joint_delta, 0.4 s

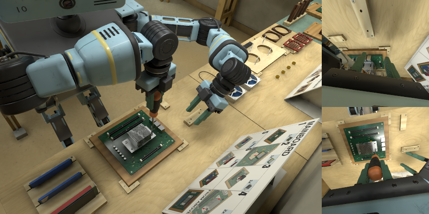R joints 149 -1 -92 79 -63 93 74, 445 80 213, 2 0 -100, -11 99 -1, 29. L joints 117 54 -79 95 119 -87 -69, 501 226 93, -19 -50 -85, 94 -35 0, 53. Torso joints 360. Base. Camera 779 -249 721, -45 49 -75, 66 74 8

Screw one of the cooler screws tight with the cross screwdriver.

R453506562507447538030471 L501500501500501499501500 B500500500
